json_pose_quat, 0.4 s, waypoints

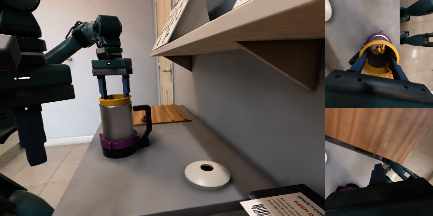R 329 -289 167, 0 0 -100, -82 -57 1, 0. L 411 42 178, 0 0 -100, -92 39 0, 66. Base. Camera 470 -549 286, 14 96 -25, 99 -16 -4
{"right": {"position": [0.329, -0.289, 0.167], "rotation": [0.002, 0.885, -0.465, -0.001], "gripper": 0.000}, "left": {"position": [0.411, 0.042, 0.178], "rotation": [0.001, 0.553, -0.833, -0.001], "gripper": 0.066}, "base": [0.000, 0.000, 0.000]}

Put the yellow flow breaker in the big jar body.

{"left": {"position": [0.411, 0.043, 0.173], "rotation": [0.000, 0.553, -0.833, -0.002], "gripper": 0.069}}
